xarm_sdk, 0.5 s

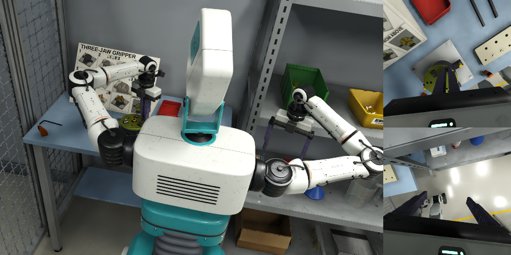R 349 -320 182, 0 0 -100, -34 -94 0, 128. L 527 267 98, 1 0 -100, -43 -90 0, 8. Base. Camera -704 -26 969, 81 5 -58, 15 -98 12
right.set_servo_cartesian([348.9, -320.1, 181.9, 179.9, 0.2, -19.7])
right.set_gripper_position(850)
left.set_servo_cartesian([527.5, 267.4, 98.4, -179.9, -0.3, -25.4])
left.set_gripper_position(50)
base.move(0.0, 0.0, 0.0)

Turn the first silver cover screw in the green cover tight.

right.set_servo_cartesian([349.2, -319.9, 181.9, 179.9, 0.2, -19.7])
left.set_servo_cartesian([527.5, 267.5, 98.4, -180.3, 0.0, 4.1])
left.set_gripper_position(150)
